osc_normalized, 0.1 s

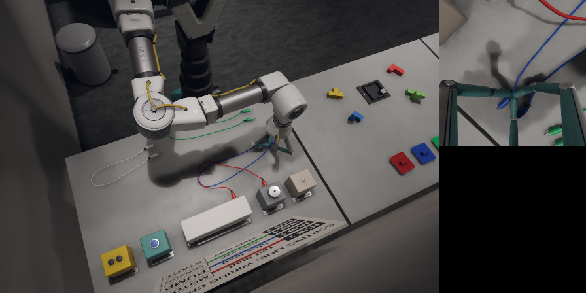R 522 58 -22, 0 0 -100, -94 -33 0, 1, tips 0 -8 166, 5 4 166, -4 5 165. Base. Camera 815 -343 910, -36 23 -90, 45 89 5

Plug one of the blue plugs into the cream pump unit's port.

[0.010, 0.001, 0.033, 0.003, -0.006, -0.043, 1.00, 0.000, 0.000, 0.000, 0.000, 0.000, 0.000, 0.000, 0.000, 0.000, 0.000, 0.000, 0.000]
